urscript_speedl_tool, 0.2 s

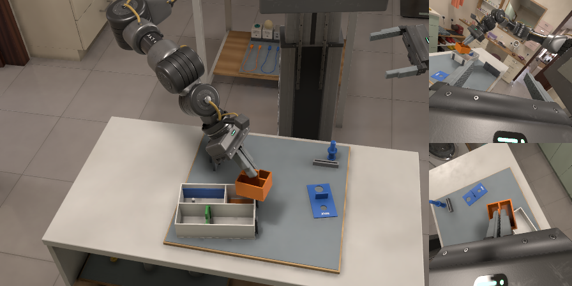R 31 892 833, 53 80 -29, -43 -5 -90, 3. L 364 764 1081, -99 7 -13, -14 -27 95, 110. Camera 1918, -4 69 72, 100 6 0

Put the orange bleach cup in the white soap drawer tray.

speedl(in_tool([-0.112, -0.034, -0.038, 0.54, 0.10, -0.86]), a=5) # right
rq_move(255) # right
speedl(in_tool([0.000, 0.000, 0.000, 0.00, 0.00, 0.00]), a=5) # left
rq_move(0) # left
